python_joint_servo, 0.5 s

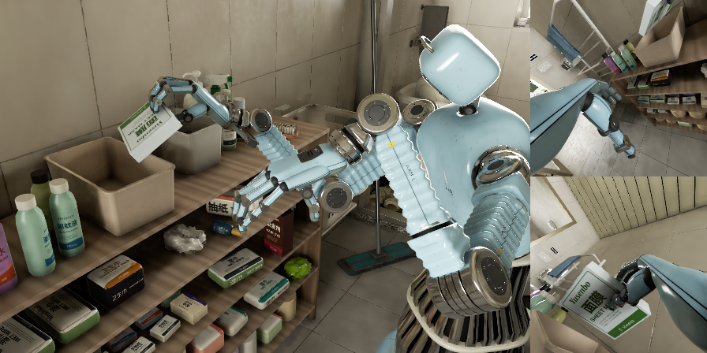R joints 70 3 22 91 33 -34 -34, 809 -87 617, 87 25 -42, 39 15 91, 24, tips 16 63 129, 25 104 127, 6 104 127, -11 105 122, -28 107 107. L joints 72 64 -7 118 58 -106 44, 599 224 517, 0 0 -100, -100 0 0, 108, tips 16 -23 126, 25 -155 127, 6 -155 127, -11 -156 122, -28 -156 103. Torso joints 193. Camera 734 925 953, -14 -88 -45, -99 15 1
right.servo_j([1.219, 0.047, 0.384, 1.584, 0.581, -0.585, -0.597])
right.gripper.move(0.024)
right.move_thumb(0.016, 0.063, 0.129)
right.move_index(0.025, 0.104, 0.127)
right.move_middle(0.006, 0.104, 0.127)
right.move_ring(-0.011, 0.105, 0.122)
right.move_little(-0.028, 0.107, 0.107)
left.servo_j([1.253, 1.123, -0.114, 2.059, 1.015, -1.855, 0.766])
left.gripper.move(0.108)
left.move_thumb(0.016, -0.023, 0.126)
left.move_index(0.025, -0.155, 0.127)
left.move_middle(0.006, -0.155, 0.127)
left.move_ring(-0.011, -0.156, 0.122)
left.move_little(-0.028, -0.156, 0.103)
torso.move(0.193)

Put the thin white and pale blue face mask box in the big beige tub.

right.servo_j([1.605, 0.245, 0.273, 1.169, 0.217, -0.965, -0.160])
right.gripper.move(0.010)
right.move_thumb(0.018, 0.084, 0.123)
right.move_index(0.023, 0.092, 0.124)
right.move_middle(0.006, 0.098, 0.126)
right.move_ring(-0.011, 0.103, 0.122)
left.servo_j([1.255, 1.124, -0.112, 2.057, 1.019, -1.856, 0.765])
